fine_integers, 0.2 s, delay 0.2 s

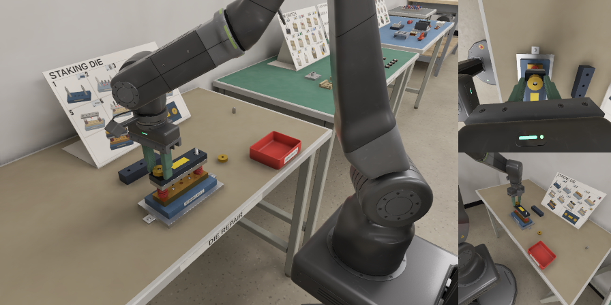R 475 234 123, 0 0 -100, 98 18 0, 39. Base. Camera -36 546 544, 57 -61 -54, -73 -68 0
47476,23406,12282,20156,24071,-47,3874,0,0,0

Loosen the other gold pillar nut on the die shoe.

47487,23421,12317,28215,13788,-68,3874,-7,14,1
